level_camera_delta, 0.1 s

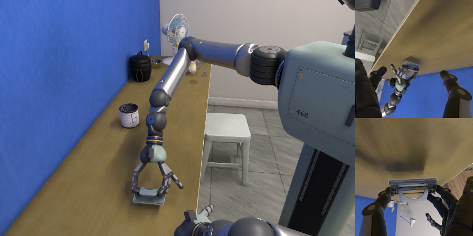R -87 655 622, -6 74 -67, 100 0 -9, 89, tips 0 -55 149, 23 104 128, 0 52 148, -23 35 148. L 7 581 408, -33 72 61, -89 -1 -46, 116, tips 0 67 145, 23 -103 129, 0 -67 146, -23 -103 129. Camera 724, 0 52 86, 100 -1 0

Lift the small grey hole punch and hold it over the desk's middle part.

R512498476500481500485t500517500i500500500m500485500r500487498 L479543510495515497501t500500500i500499500m500500500r500499500
